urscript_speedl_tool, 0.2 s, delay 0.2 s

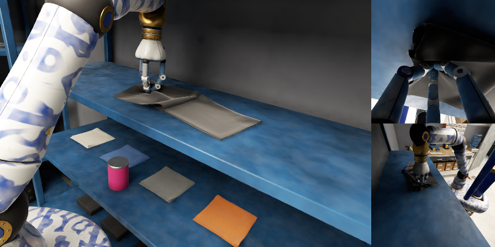R -99 186 705, 0 100 0, 73 0 -69, 0, tips 0 -7 148, 7 5 148, -7 5 147. Camera 1424, 4 39 92, 100 -10 0

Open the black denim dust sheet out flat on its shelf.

speedl(in_tool([0.012, -0.011, -0.028, 0.18, 0.28, 0.07]), a=5)
rq_move(161)
set_thumb([0.000, 0.000, 0.000])
set_index([0.000, 0.000, 0.000])
set_middle([0.000, 0.000, 0.000])
